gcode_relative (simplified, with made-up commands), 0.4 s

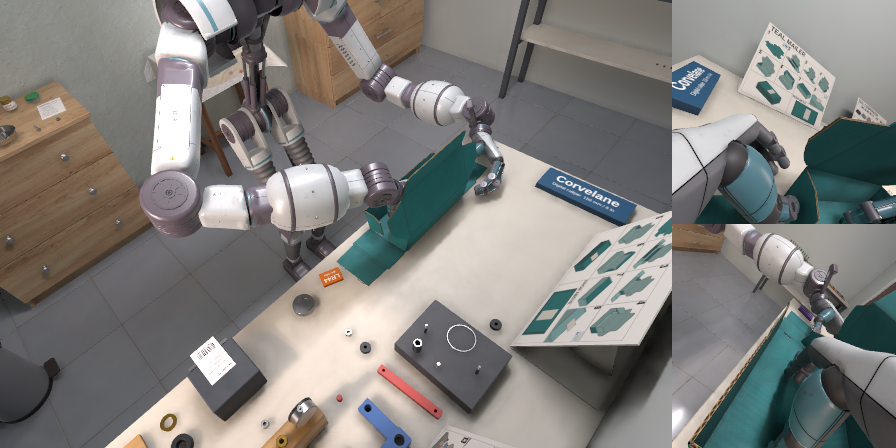R 618 -54 20, 14 1 -99, 3 100 2, 112, tips 19 -9 153, 29 124 154, 6 124 154. L 688 152 37, -3 -91 -41, -100 3 0, 41, tips 21 -28 153, 30 -89 155, 6 -90 154. Base. Camera 1032 -675 907, -49 41 -77, 73 67 -10

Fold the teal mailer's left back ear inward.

T1 G91 G1 X0.0 Y0.0 Z0.0 A0.0 B0.0 C0.0 S111.2
T1 M100 (thumb) 1.5 -0.5 0.5
T2 G91 G1 X-4.0 Y-30.1 Z1.6 A0.0 B0.0 C0.0 S34.0
T2 M100 (thumb) 0.0 -7.5 -1.0
T2 M100 (index) 0.0 5.1 -0.5
T2 M100 (middle) 0.2 2.8 -0.1
